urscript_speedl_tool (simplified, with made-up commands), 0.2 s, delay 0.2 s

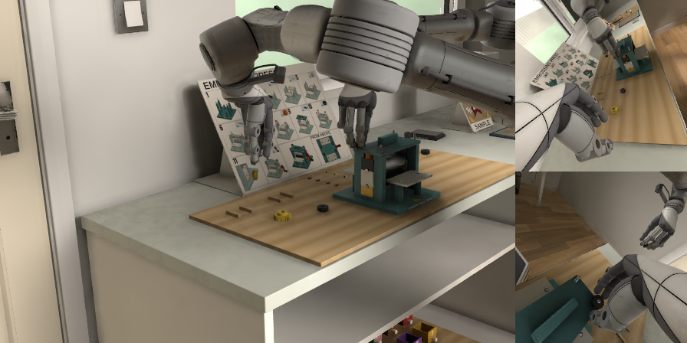R 214 366 1433, -1 100 1, -46 0 -89, 28, tips 15 29 134, 26 73 135, 7 73 135, -11 44 71. L -9 323 1187, 0 100 0, -27 0 -96, 29, tips 15 -28 134, 25 -74 135, 7 -74 135, -12 -74 131. Base. Camera 1281, -1 29 96, 100 3 0

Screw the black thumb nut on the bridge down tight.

right: speedl(in_tool([-0.001, -0.004, 0.001, 0.01, 0.02, -2.05]), a=5)
right: rq_move(187)
right: set_thumb([0.000, 0.000, 0.000])
right: set_index([0.000, 0.000, 0.000])
right: set_middle([0.000, 0.000, 0.000])
right: set_ring([0.000, 0.000, 0.000])
left: speedl(in_tool([0.000, 0.000, 0.000, 0.00, 0.00, 0.00]), a=5)
left: rq_move(183)
left: set_thumb([0.000, 0.000, 0.000])
left: set_index([0.000, 0.000, 0.000])
left: set_middle([0.000, 0.000, 0.000])
left: set_ring([0.000, 0.000, 0.000])
set_base([0.000, 0.000, 0.00])
